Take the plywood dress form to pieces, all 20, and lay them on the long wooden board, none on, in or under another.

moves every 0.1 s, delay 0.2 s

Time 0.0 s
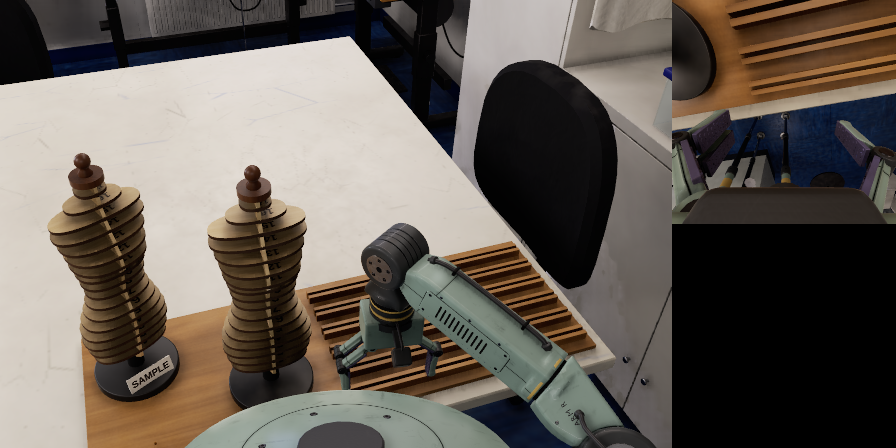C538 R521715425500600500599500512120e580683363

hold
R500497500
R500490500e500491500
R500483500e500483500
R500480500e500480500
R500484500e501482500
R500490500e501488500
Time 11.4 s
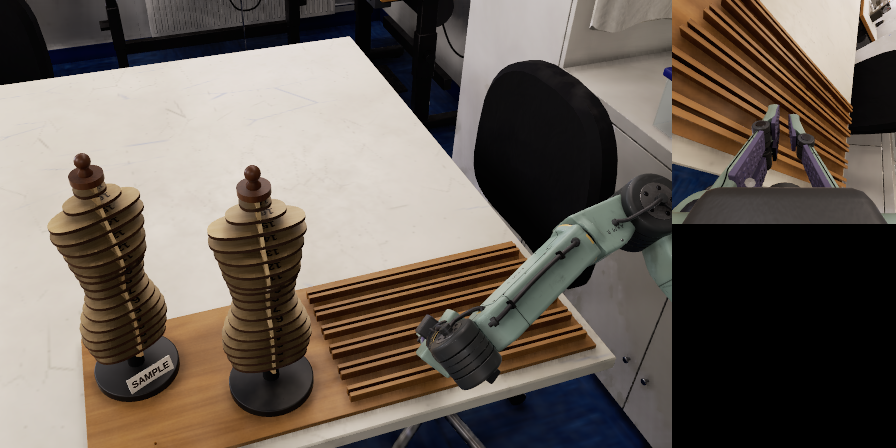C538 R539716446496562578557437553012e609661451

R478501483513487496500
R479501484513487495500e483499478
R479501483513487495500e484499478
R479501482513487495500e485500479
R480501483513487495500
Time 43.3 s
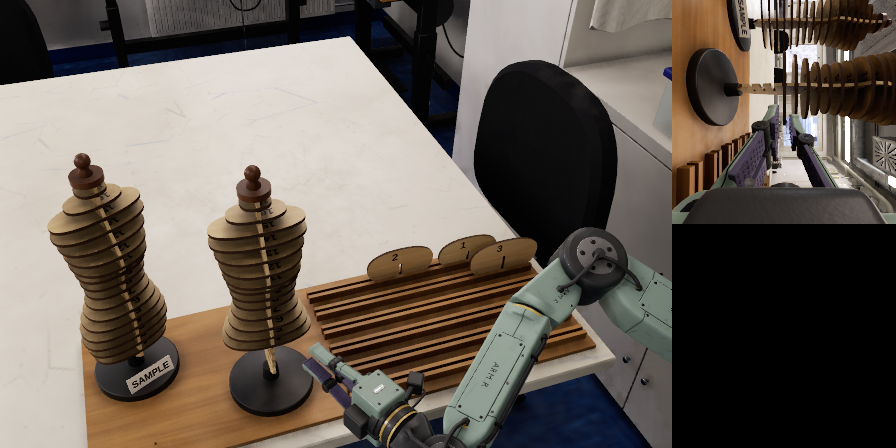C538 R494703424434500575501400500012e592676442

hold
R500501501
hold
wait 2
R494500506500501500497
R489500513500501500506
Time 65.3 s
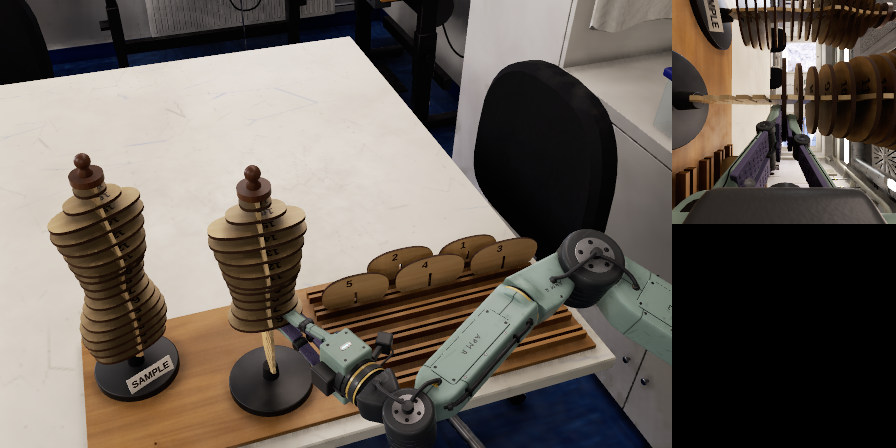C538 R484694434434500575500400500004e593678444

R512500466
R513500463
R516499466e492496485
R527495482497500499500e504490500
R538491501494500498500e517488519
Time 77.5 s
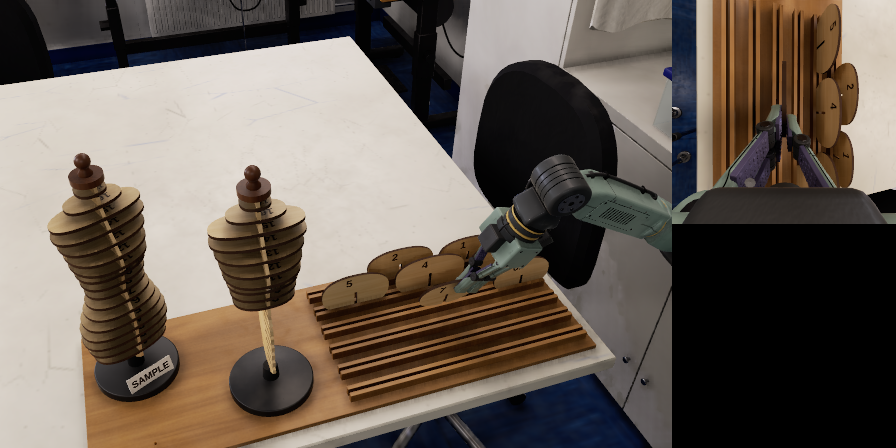C538 R560707472458591506470480593004e661699483

R517518531489500496500e518502500
R511521523495501498500e514505500
R506518513498500499500
R502513506
R498507507
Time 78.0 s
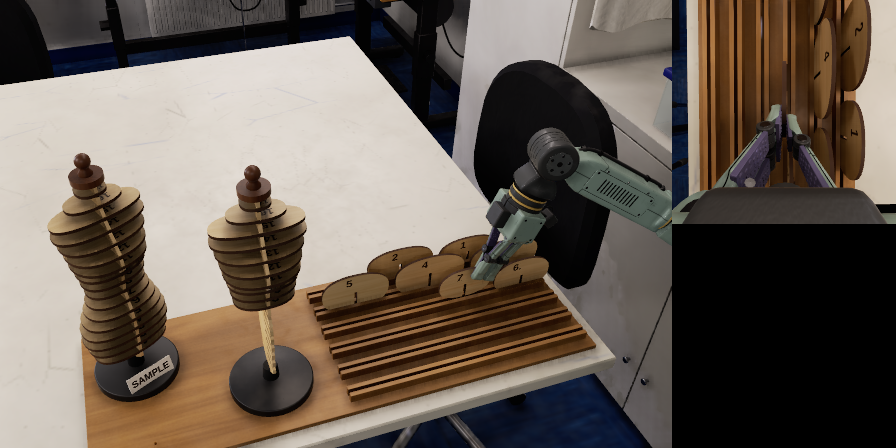C538 R568717486464592488470500595004e669704483

R496503511
R497505507
R499507501
R500510498
R501511497
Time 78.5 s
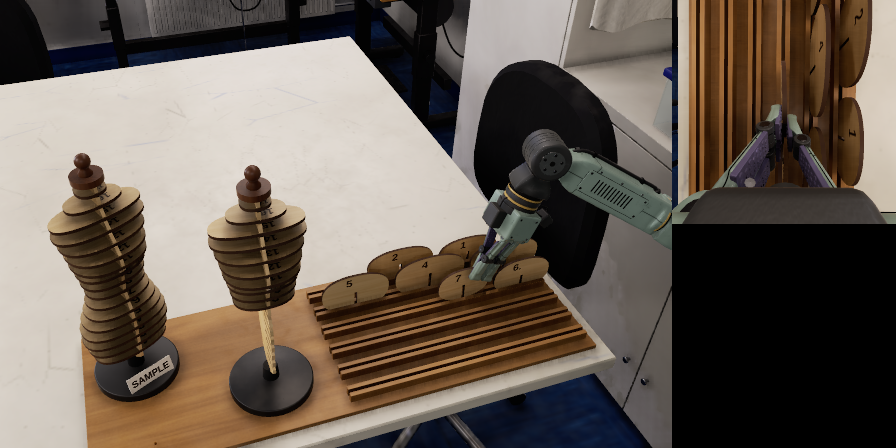C538 R567719488464592487469501595004e668705483

R500507498
R500502499
hold
hold
R500501500500500499514
R499501500500500499506
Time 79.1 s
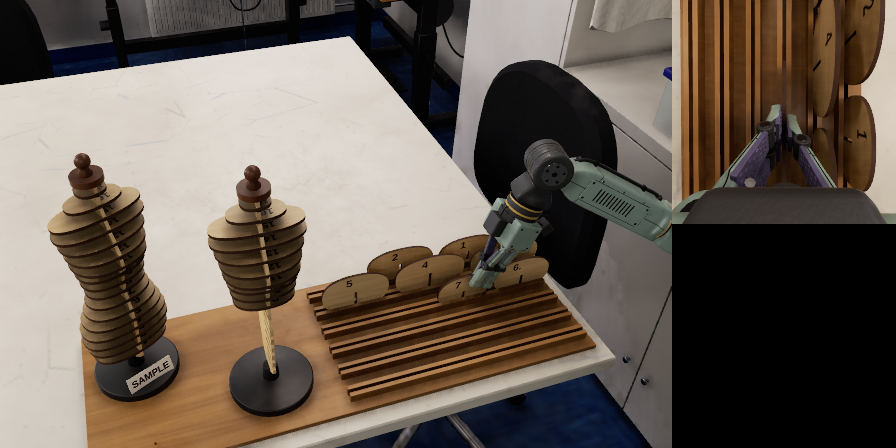C538 R568722488464592489470500595004e669707483

hold
hold
hold
hold
hold
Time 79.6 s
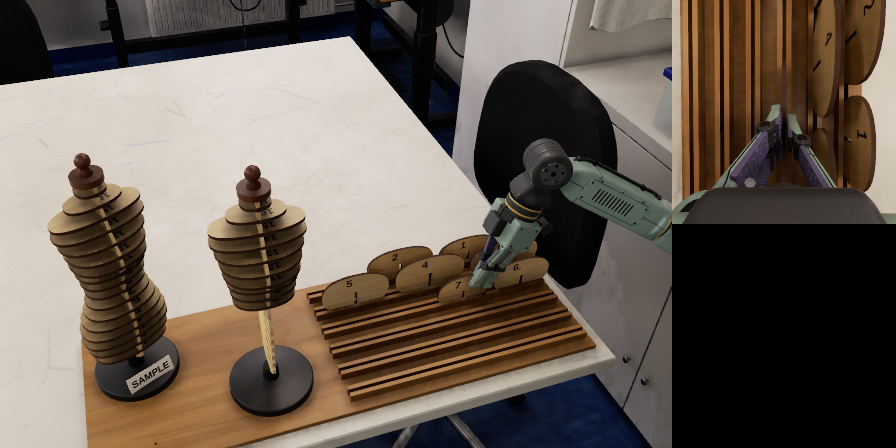C538 R568722488464593489470500595010e669707483

hold
R503494500
R506485501
R500476497502500501500e501485500
R487472487506500502500e491477501
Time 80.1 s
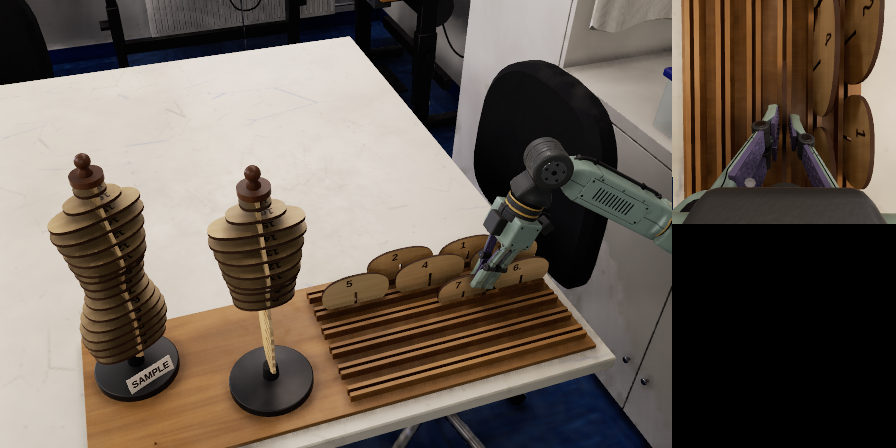C538 R569719488464593489470500595012e669706483

R475475478511500503500
R470481476515500505500
R470488476517500506500
R470490477517500507500
R470491477517500507500
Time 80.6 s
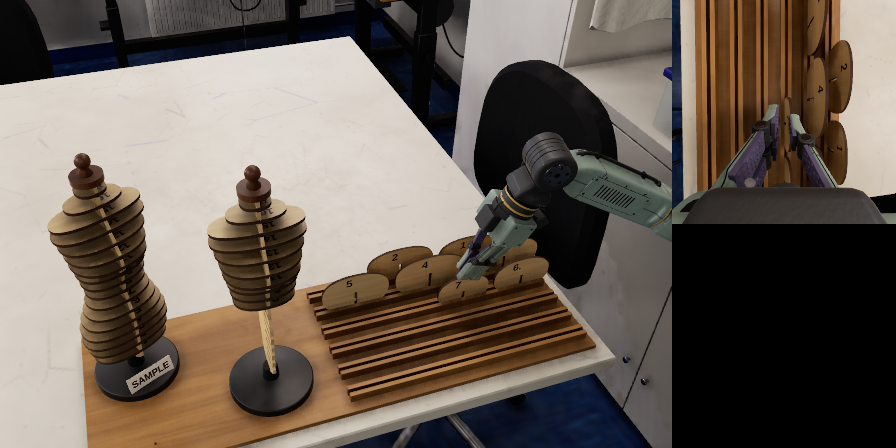C538 R556708477458590509471477593012e661695482

R469491475518500506500e479479495
R470491475518499506500
R471491475518499506500
R471491475518500507500
R471491474518500507500
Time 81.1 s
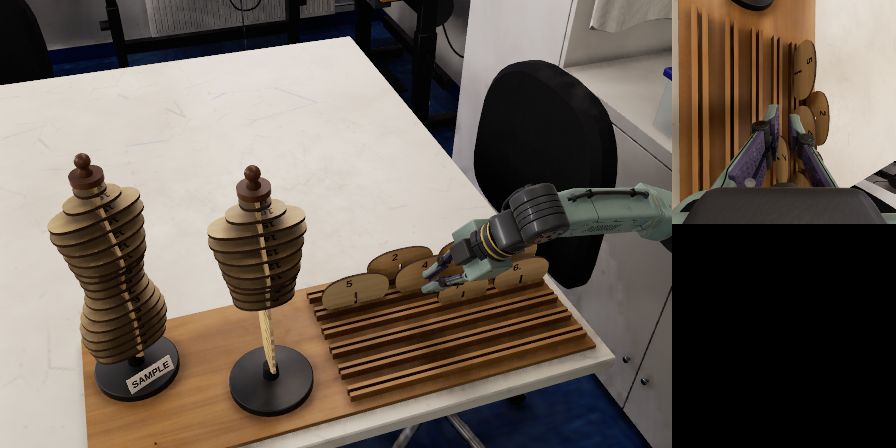C538 R539703464448577538474444579012e648684479

R471491474517499506500
R472491475517499506500e467479482
R472491474518500506500e466478479
R472490473518500506500e463485478
R472489473518500506500e460500479
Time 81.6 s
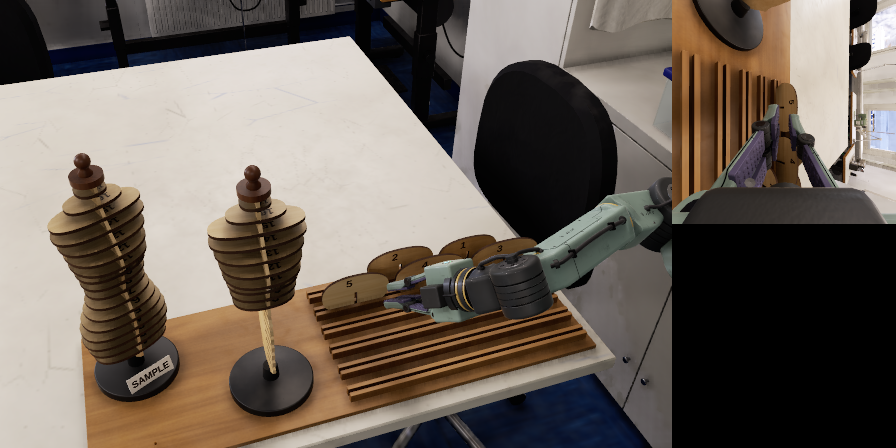C538 R523698450441554560482418555012e629673470

R473490474517500506500e462502478
R473490473518499507500
R474488472518499507500
R474487473517500506500
R472487473518500506500e469502471
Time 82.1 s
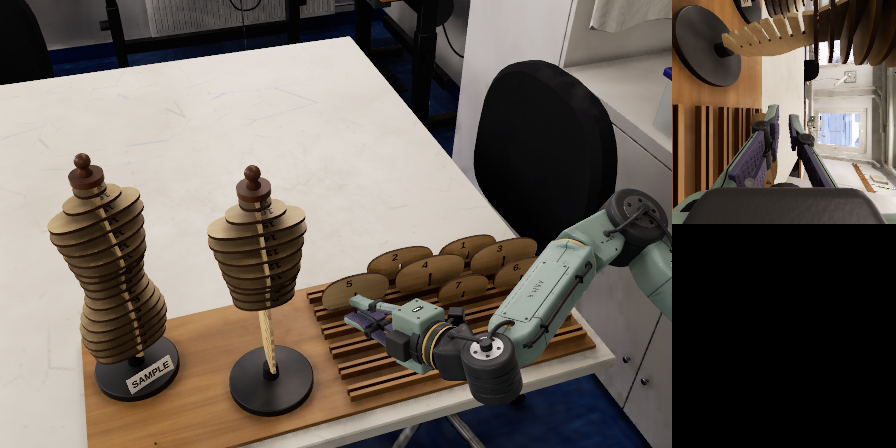C538 R508691435436523573492403524012e609670457

R472487478515499505500e473509476
R472488487511499504500
R479491496506500502500
R488496500
R496500503
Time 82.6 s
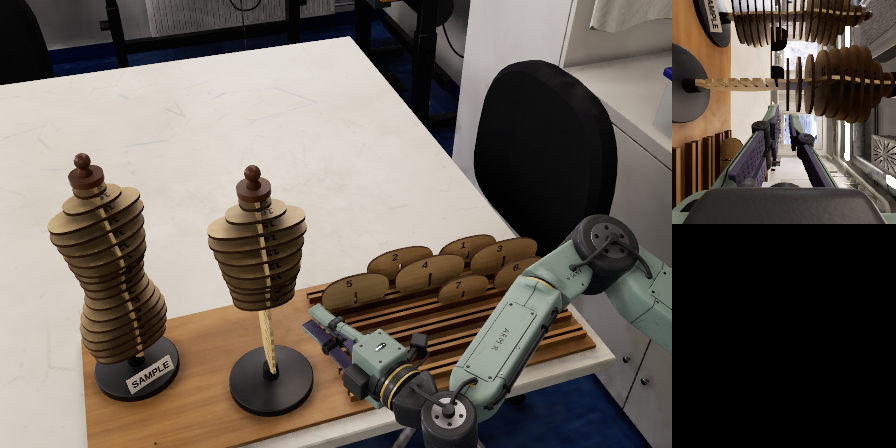C538 R493685426435500576500400500012e595672444

R499500502500499500500
R500500501
hold
hold
R495500506500500500497
R489500512
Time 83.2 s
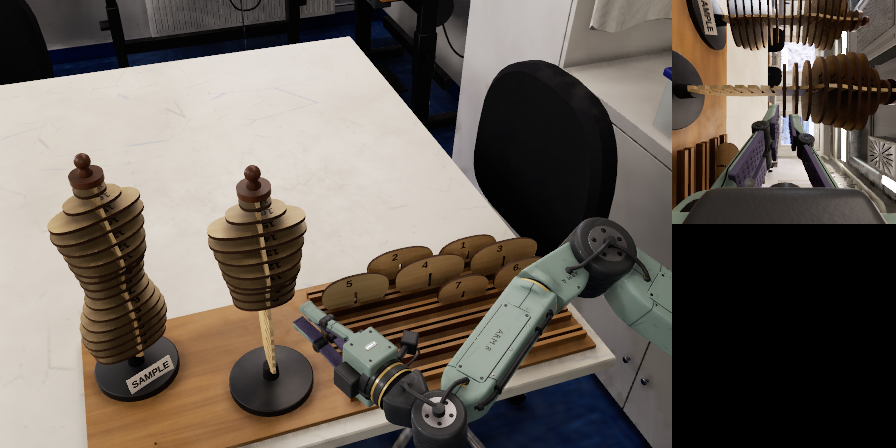C538 R492685427434500576500400500012e595672444

R486501516
R486500517
R488499515e501500501
R490500512
R494500506
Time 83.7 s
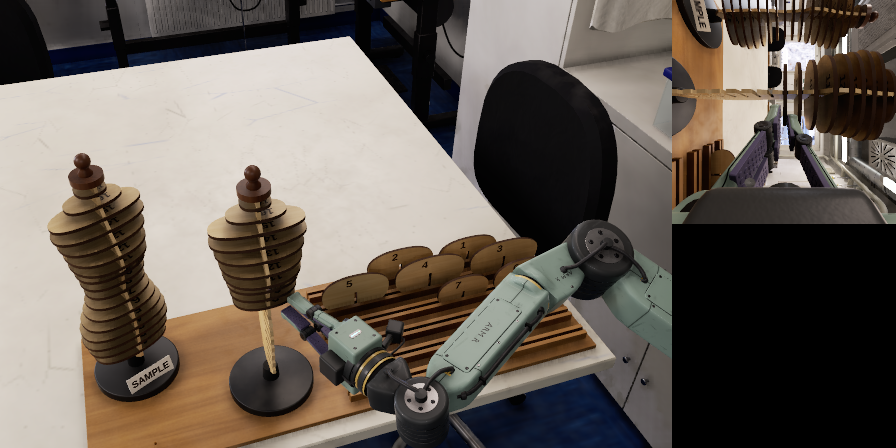C538 R486685434435500576500400500008e595674445

hold
hold
R500500500500500500492
hold
hold
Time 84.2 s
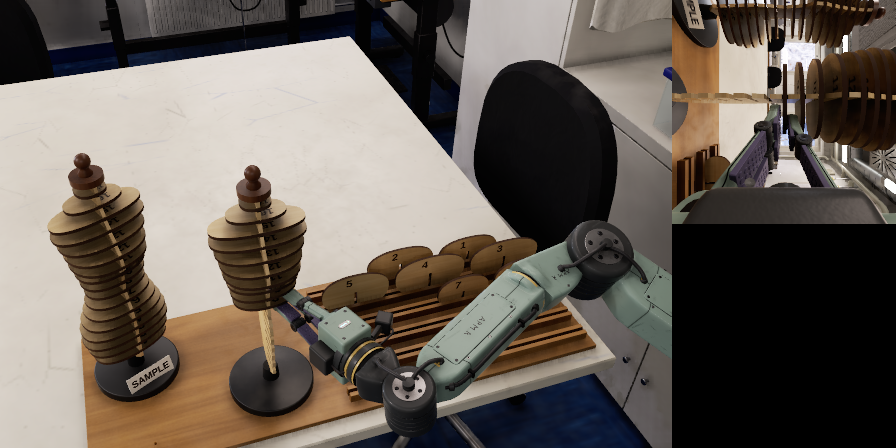C538 R484685436435500576500400500008e595674445

hold
hold
hold
R501500498
R503500492
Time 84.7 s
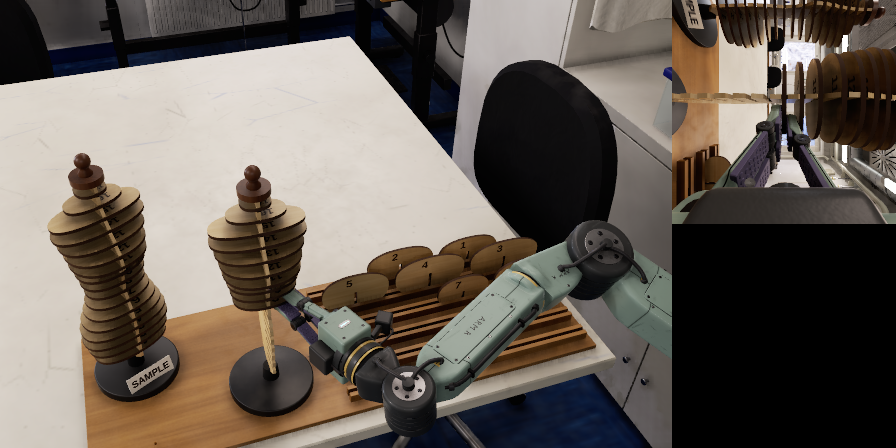C538 R484684436435500576500400500004e595674445

R505500484
R508500476
R510500471
R511500470e493496487
R513501469499500500500e494495488
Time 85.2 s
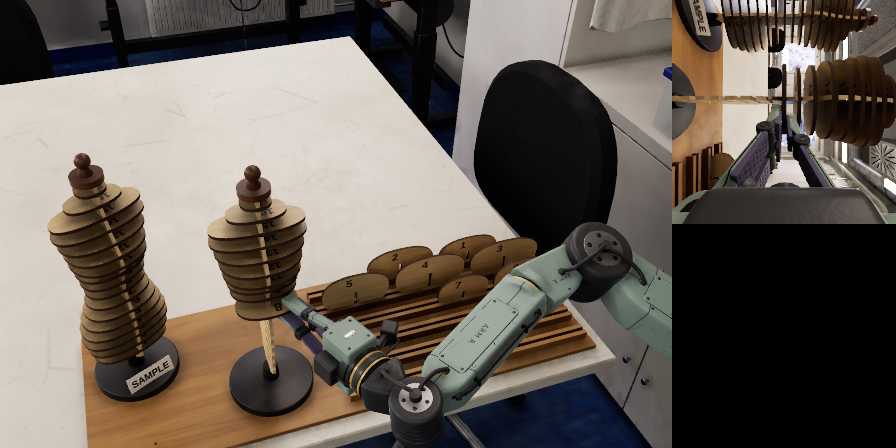C538 R487684428435500576500400500004e593674442

R523505480495500498500e501497500
R533510492490500497500e509500513
R535513505486501496500e514503522
R531513513483501494500
R528512517482501493500
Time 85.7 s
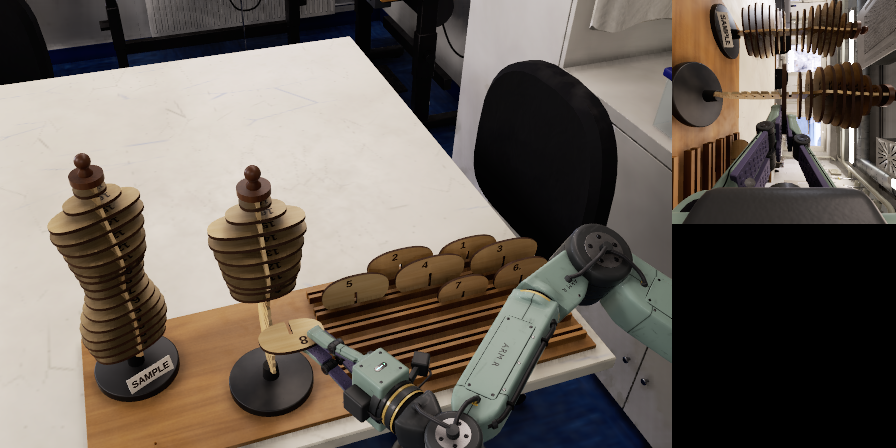C538 R499688417434510574497401510004e595673444

R527512520482501494500
R525511523483501494500
R524510524483501494500e525512527
R523510525482501494500e530503525
R522510526482501494500e532502524
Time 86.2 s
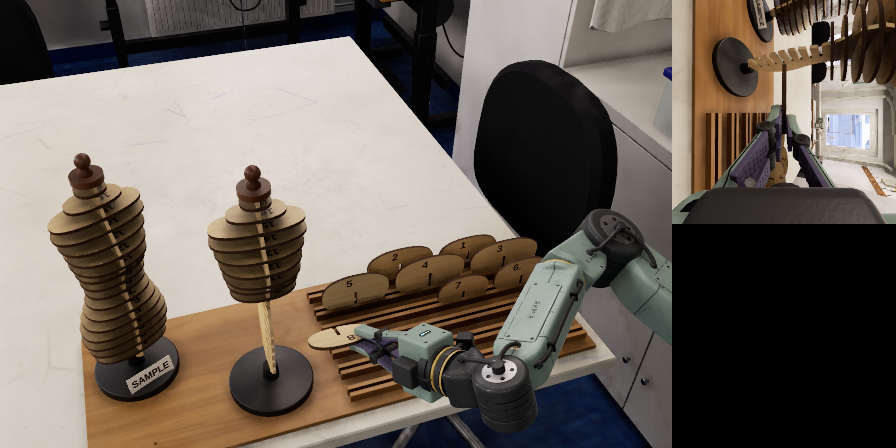C538 R515694427438541567486410542004e608680460

R521510527482500493500e531510524
R519510526482500494500e528518522
R519509528482501494500
R518509528483500494500
R516509528483500494500
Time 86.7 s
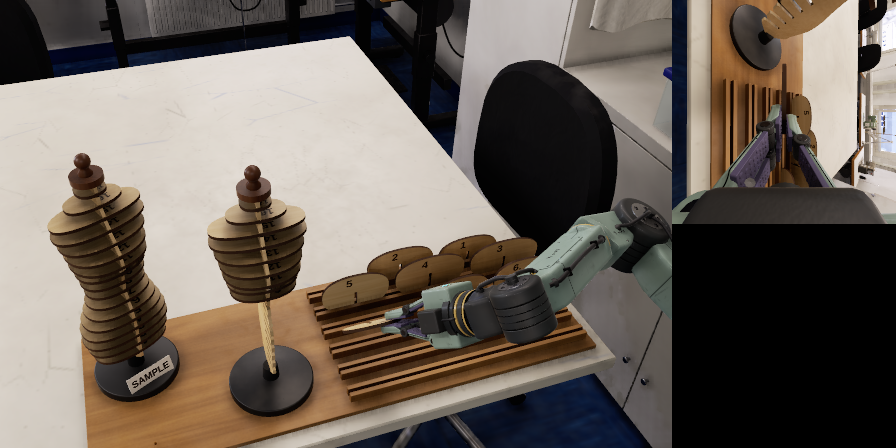C538 R526699441444568548478432570004e624686472

R515509529482501494500
R515509530482501494500
R514510530483500494500
R512510529483500494500
R511511529483500494500e511512504
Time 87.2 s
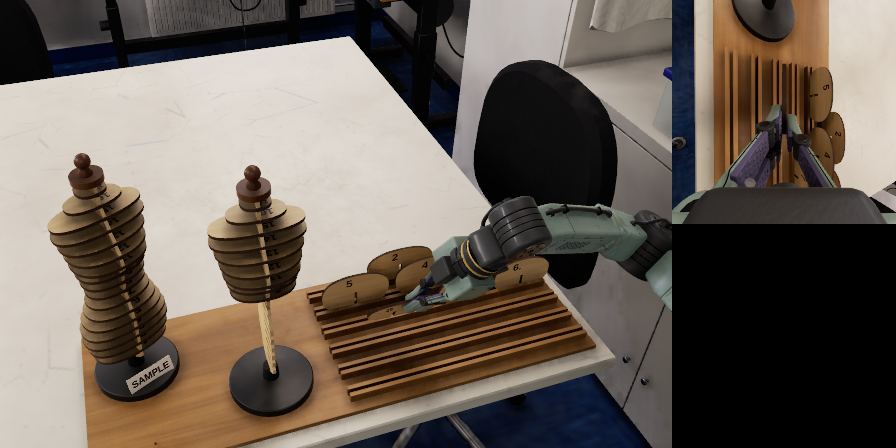C538 R536704457453585522472462588004e636698479

R511514531483500493500e512507504
R509515530484501494500e512502503
R506520527488501496500e510505504
R504522522493500498500e507510502
R501518511497500499500
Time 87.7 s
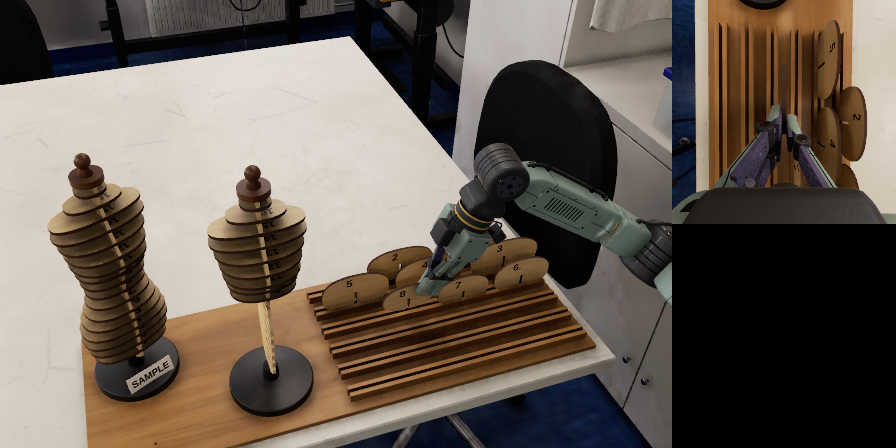C538 R541712474463593493470496595004e642703480

R500514505
R498507508
R496504512
R497506507
R499507502
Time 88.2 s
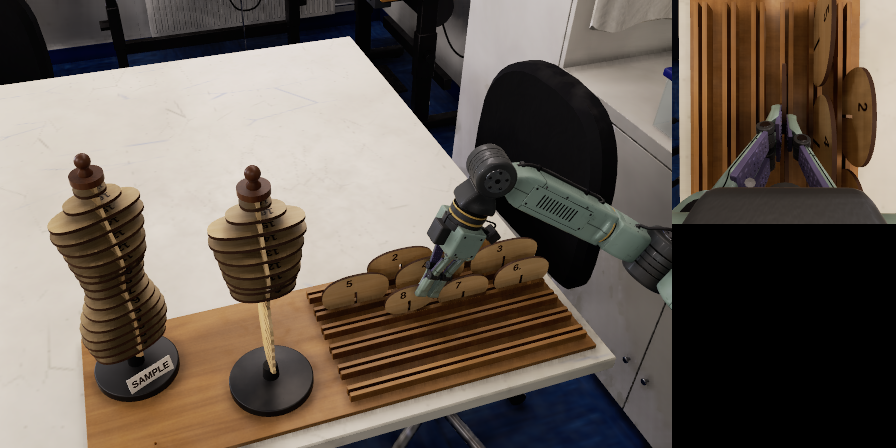C538 R542719480464592488470501595004e642706480

R501510499
R501511498
R500507498
R500502499
hold
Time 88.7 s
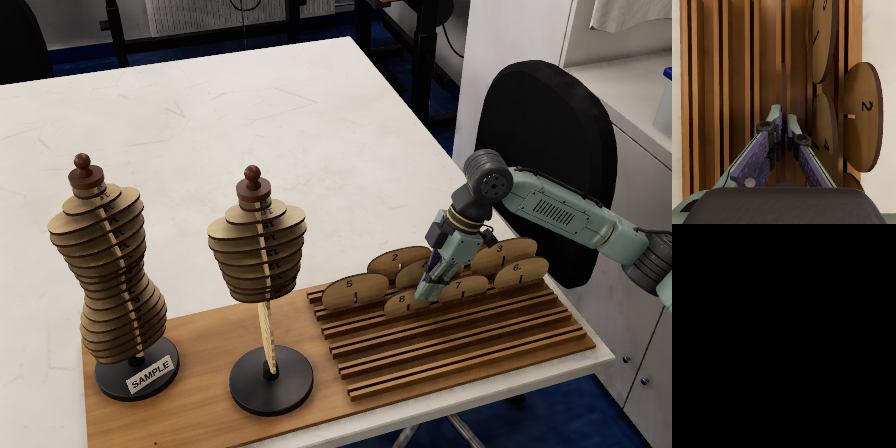C538 R542723480464593488470500595004e643709481

hold
R499502500500500500514
R499502500500500500506
R500500499
hold
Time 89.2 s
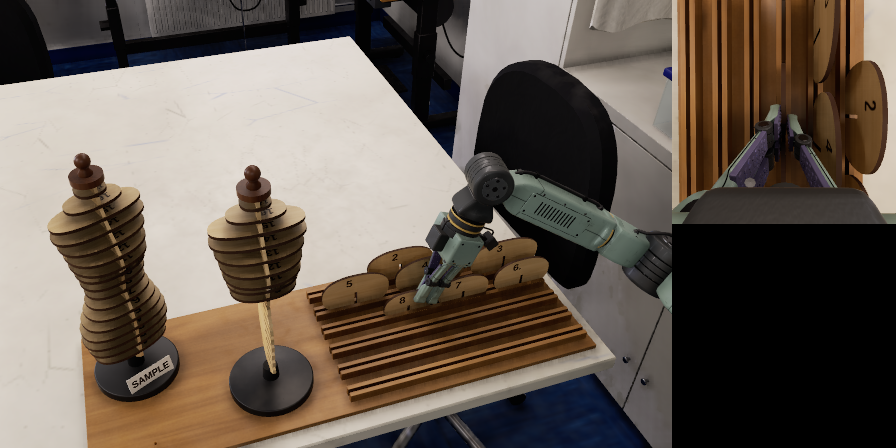C538 R542724480464592488470500595012e644709481

R502494500
R505485502
R503476498503500500500
R494470488508500502500e495477499
R485472480512500504500
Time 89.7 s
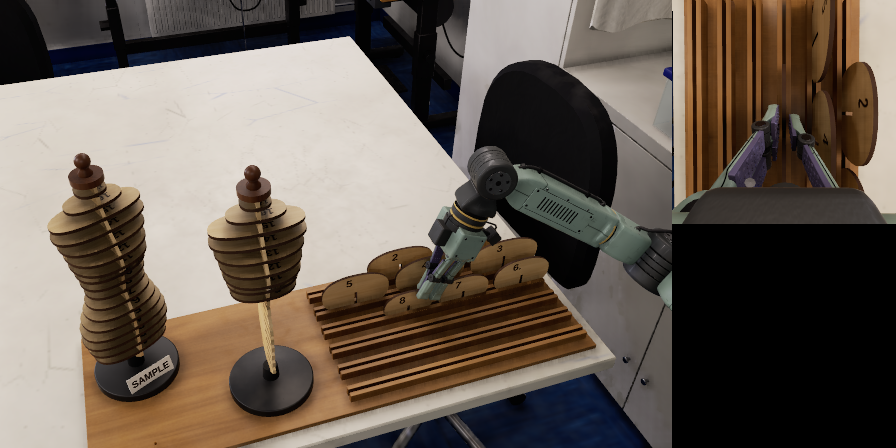C538 R543717479464593490470499595012e643706481

R481480479515500505500
R480487480517500506500
R480489479517500506500
R480488478517500506500
R480489478517499506500
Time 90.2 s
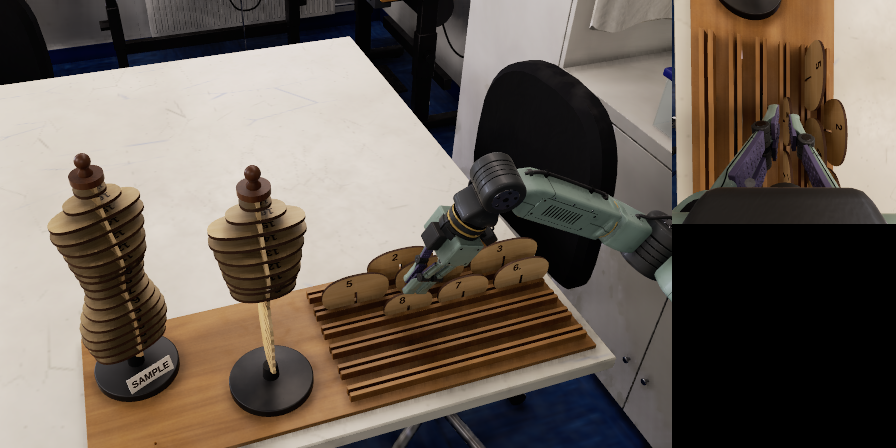C538 R533706468455588516472469591012e637695479

R481489478518499506500e486481492
R481489478518500506500e484480490
R481489478517500506500e482482489
R481489477517500506500e480482487
R482489477517500506500e480483486
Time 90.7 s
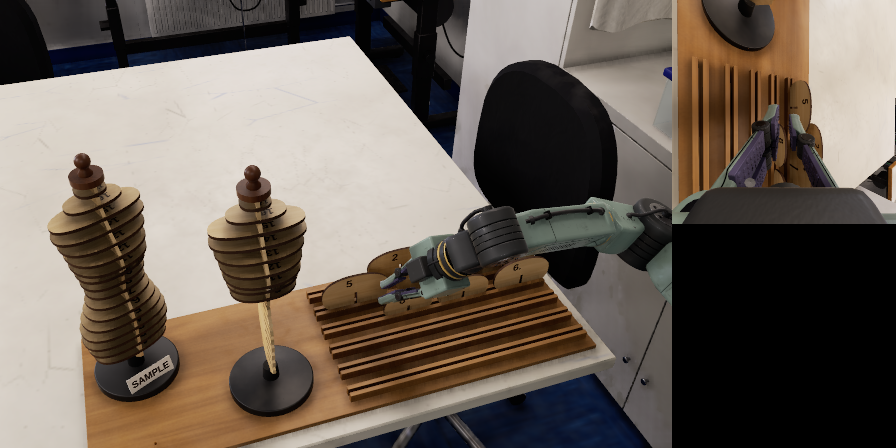C538 R522700456446572543476438574012e628685474

R481489477517499506500e479483484
R481488476517499506500
R482488476517500506500
R483488476517500506500
R483487476518500506500
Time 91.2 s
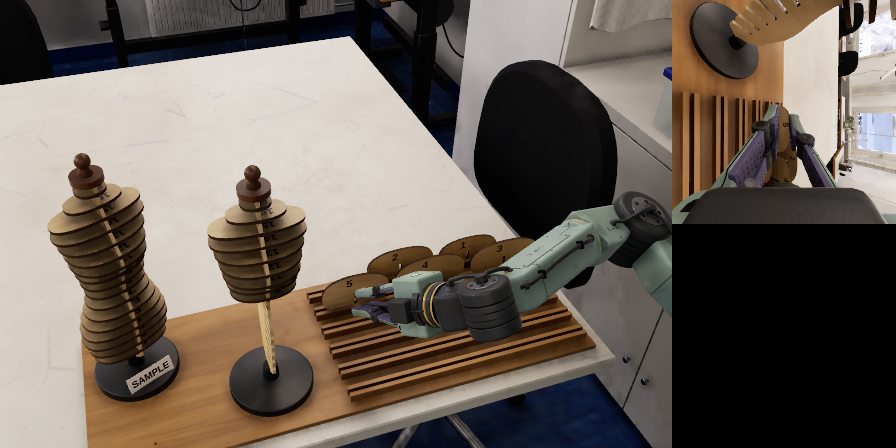C538 R512694443439548563484415550012e615676464

R484487476518500506500
R483486476517499506500
R483485477517499506500
R483484477517499506500e479497476
R482484481515500506500e480504480
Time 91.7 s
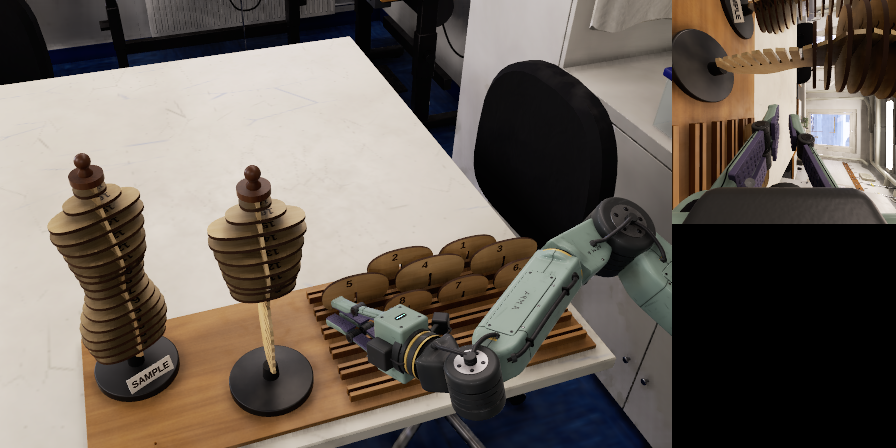C538 R502686430435518574494402519012e603670451

R480486490511500504500
R482489497508500502500
R490495501
R497499502
hold
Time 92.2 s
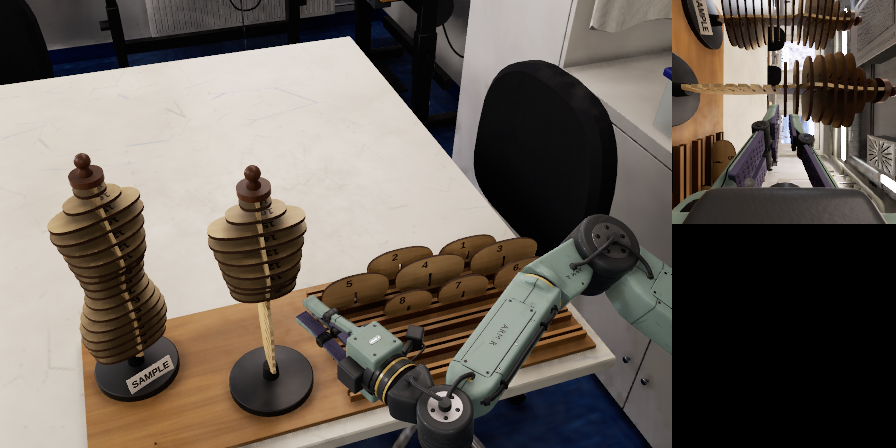C538 R493680425435500576500400500012e595670443

hold
hold
R494500506500500501497
R489500513e500509505
R486501516e499516507
R486501517e499513506
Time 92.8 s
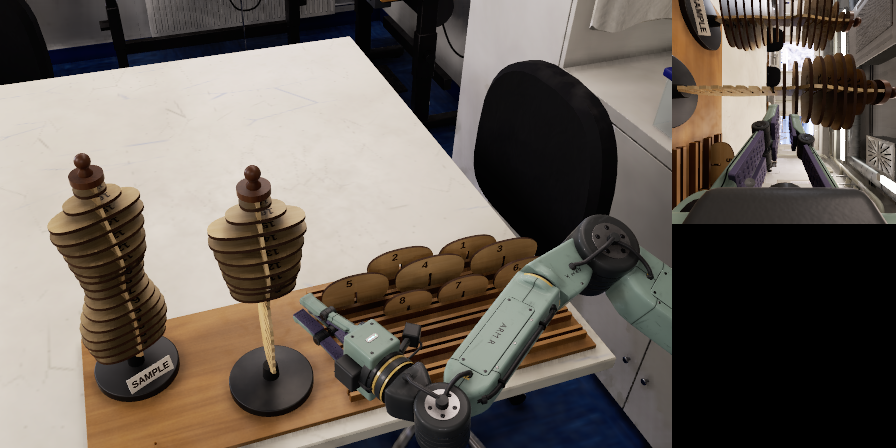C538 R491680427435499576501400500011e595672444

R487500514
R490500512
R495500507
hold
hold
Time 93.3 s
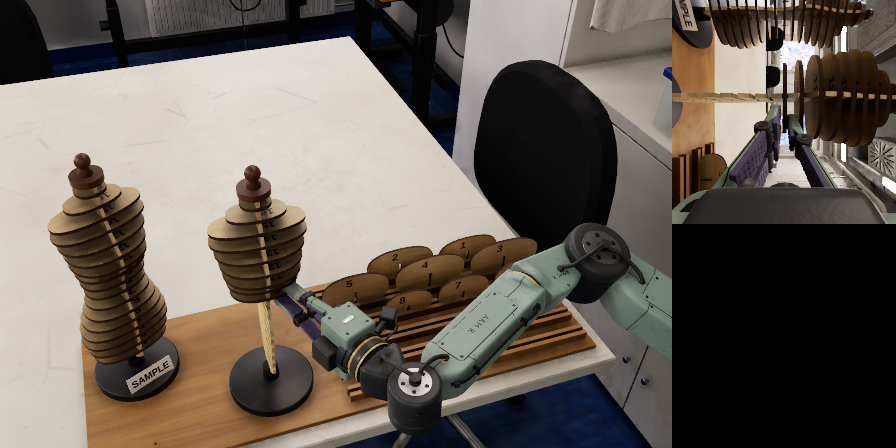C538 R485680435435500576500400500008e595676445

hold
R499500500500500500492
hold
hold
hold
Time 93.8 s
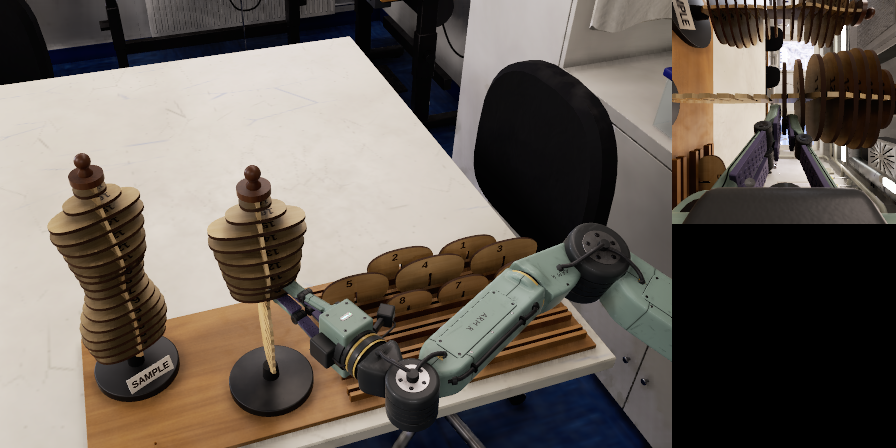C538 R484680435435499576501400500005e595676445

hold
hold
R501500498
R503500491
R506500483
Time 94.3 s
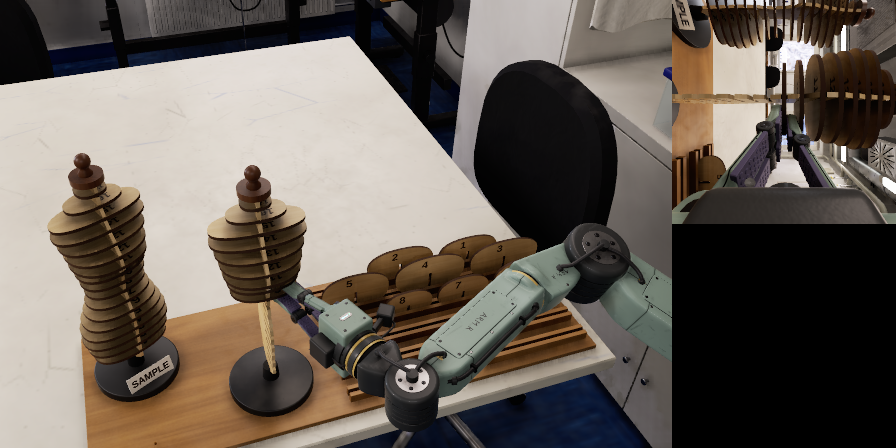C538 R484680435435499576501400500004e595676445

R509500475
R511500470
R512500467e493495486
R514501467499500499500
R521508477494500498500
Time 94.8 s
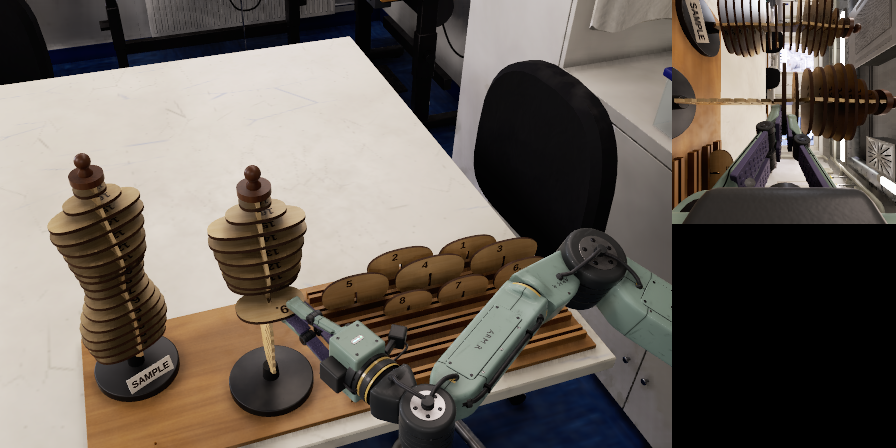C538 R489680421434499575501400500004e592675440

R528516487489500496500
R528519499486501495500
R525519506483501494500e509510518
R522519512482501494500e512510521
R522518515482501494500e516506523
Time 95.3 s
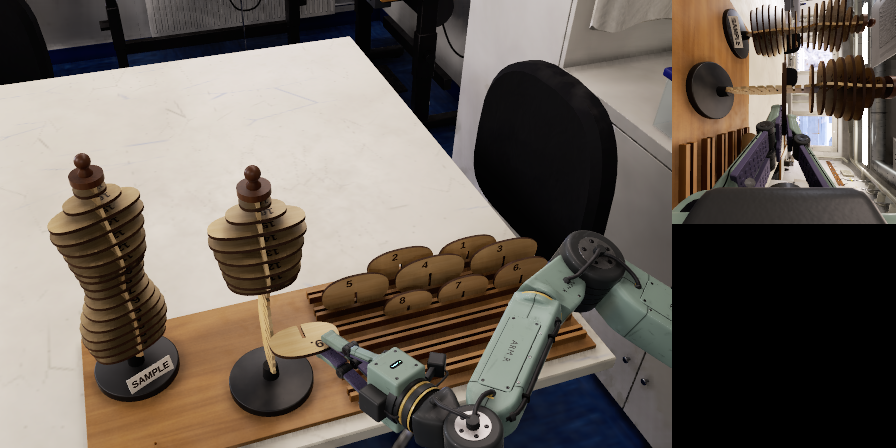C538 R502687415435520573493402520004e593679445

R521517518482501494500e520502524
R519516519482501494500e523499524
R517515521482500494500e525499524
R515514523482500493500e525504524
R512513525482500493500e526504523
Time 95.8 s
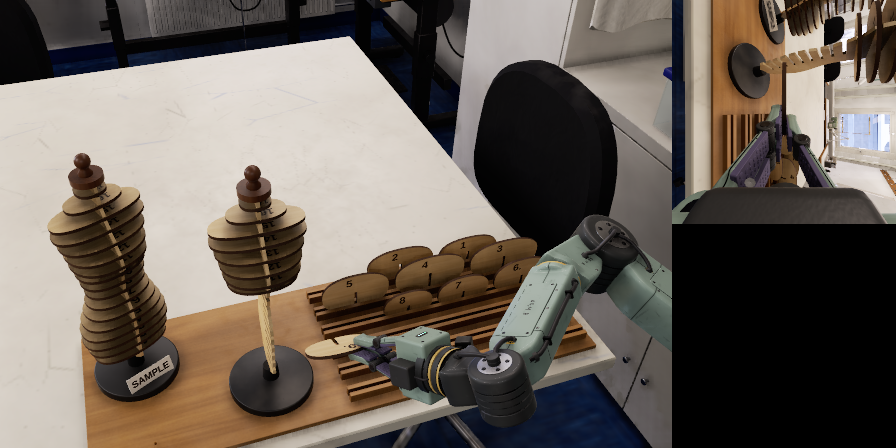C538 R514697424439550562484416551004e605680458

R510512526483501494500e526505521
R509510527483501494500e523511519
R506509528483500494500e519518517
R504508529482500494500e517519515
R503508528482500494500
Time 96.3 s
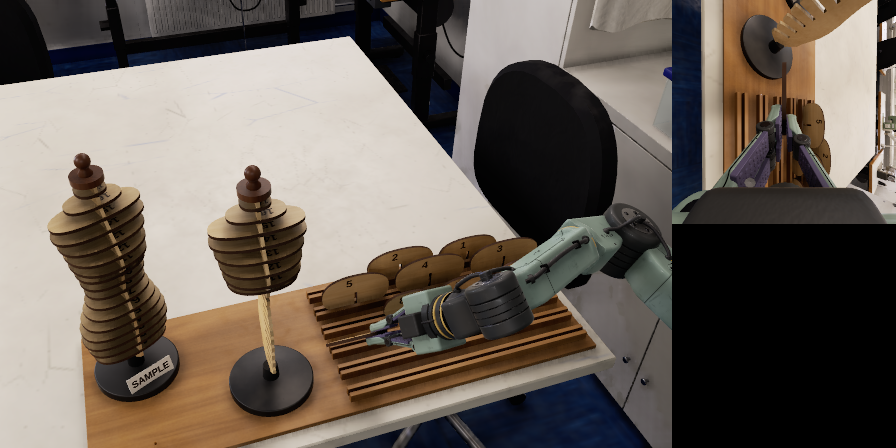C538 R519703439447574541475440576004e618685469

R501507528483500495500
R499507529483501494500
R498507529483501494500
R497507528483500495500
R495508528484500495500
